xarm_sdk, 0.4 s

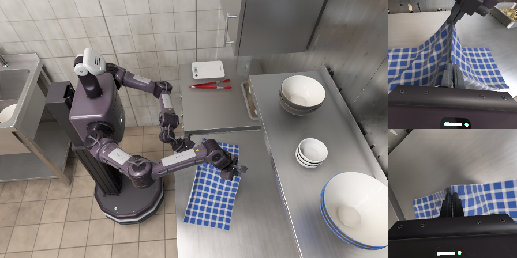R 690 -345 1001, 43 10 -90, -38 -89 -27, 2. L 526 -268 1001, 72 -42 -55, -45 -89 9, 3. Camera 463 -913 2172, 3 59 -81, 100 -8 -2
right.set_servo_cartesian([689.9, -344.9, 1001.4, -163.1, -19.9, -29.0])
right.set_gripper_position(18)
left.set_servo_cartesian([526.2, -268.0, 1000.9, 171.2, -55.9, -19.8])
left.set_gripper_position(25)

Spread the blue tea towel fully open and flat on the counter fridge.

right.set_servo_cartesian([710.1, -335.3, 1082.2, -148.6, -18.2, -40.9])
right.set_gripper_position(32)
left.set_servo_cartesian([558.5, -237.1, 1083.1, 174.2, -56.0, -29.3])
left.set_gripper_position(0)
